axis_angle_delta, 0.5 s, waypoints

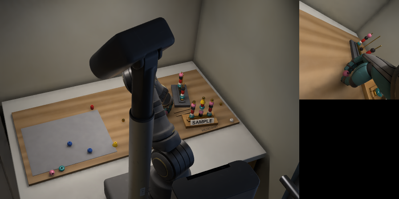R 464 -175 25, 0 0 -100, 60 -80 0, 16, tips 13 24 104, 20 53 105, 6 53 105. Base. Camera -589 386 1160, 68 -31 -67, -38 -92 5

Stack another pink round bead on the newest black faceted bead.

position: 0.3 -0.5 3.4; gripper: 0.0; thumb: 0.0 0.8 -0.2; index: 0.0 -0.3 -0.1; middle: -0.1 -0.4 -0.1
base: -0.1 0.0 0.0
